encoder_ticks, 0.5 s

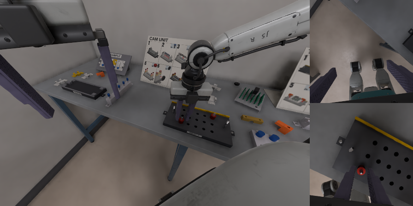R joints -27 132 26 127 -63 63 -100, 352 -268 53, 0 0 -100, -49 -87 0, 31. L joints 111 14 -68 90 -67 115 -94, 371 31 248, 0 0 -100, 0 -100 0, 128. Torso joints 280. Base. Head -26 43. Camera 145 -36 404, 66 -32 -68, -44 -90 0
1744,3551,2348,3494,1334,2768,906,31,3314,2205,1273,3073,1285,3358,976,128,280,0,0,2048,1754,2536

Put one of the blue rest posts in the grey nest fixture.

1791,3547,2372,3473,1389,2831,879,31,3314,2205,1273,3073,1285,3358,976,128,280,0,0,2048,1756,2536
